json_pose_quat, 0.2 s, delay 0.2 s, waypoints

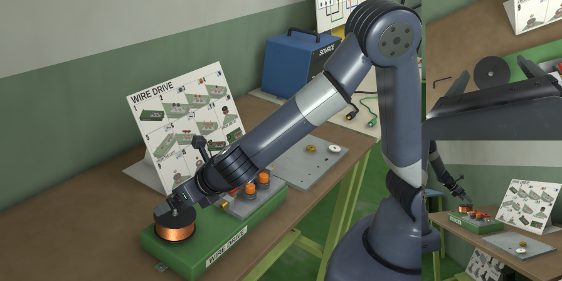R 483 294 140, 69 0 -73, 1 -100 0, 110. Base. Camera -40 824 719, 55 -67 -49, -76 -65 4
{"arm": {"position": [0.483, 0.294, 0.140], "rotation": [0.000, 0.929, 0.004, 0.370], "gripper": 0.110}, "base": [0.000, 0.000, 0.000]}

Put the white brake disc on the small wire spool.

{"arm": {"position": [0.472, 0.200, 0.146], "rotation": [0.023, 0.946, -0.068, 0.318], "gripper": 0.070}, "base": [0.000, 0.001, 0.000]}
